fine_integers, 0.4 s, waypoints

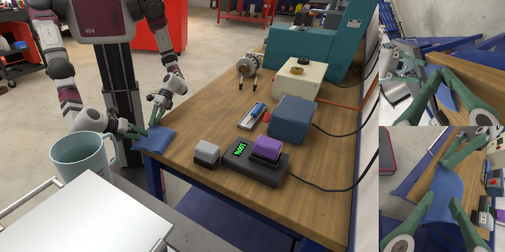R 436 106 914, -29 71 -64, 40 70 59, 34. L 351 158 899, 61 -50 -62, -53 33 -78, 2. Camera 1132 157 1453, -79 16 -59, 20 98 0
43597,10643,91430,-3775,-24862,-10072,3379,35057,15797,89926,-11882,22569,-11420,209

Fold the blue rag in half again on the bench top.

44092,10451,91318,-3787,-24865,-10067,3401,35176,15780,89637,-11920,22616,-11405,0
